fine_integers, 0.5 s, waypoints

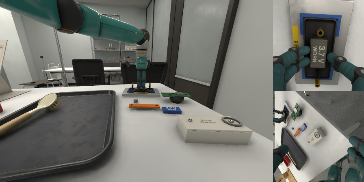R 436 -257 960, 23 60 -77, -27 -72 -64, 109, tips 0 -64 145, 12 63 146, -12 62 147. L 667 209 791, 0 0 -100, 94 33 0, 31, tips 0 25 145, 12 -23 147, -12 -24 146. Base. Head 22 17. Camera 178 36 922, 88 36 -29, 38 -92 0
43642,-25734,95991,-24099,4418,-1591,10950,0,-6408,14522,1152,6273,14637,-1151,6231,14689,66701,20908,79088,18202,25590,18,3087,0,2457,14526,1151,-2324,14705,-1151,-2356,14645,0,0,0,3905,2987

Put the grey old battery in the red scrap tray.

43712,-25819,95998,-24099,4418,-1590,10958,0,-6383,14527,1152,6263,14675,-1151,6172,14678,66573,20947,79129,18207,25587,20,3113,0,2476,14567,1152,-2312,14710,-1152,-2369,14640,2,-5,1,3934,2974
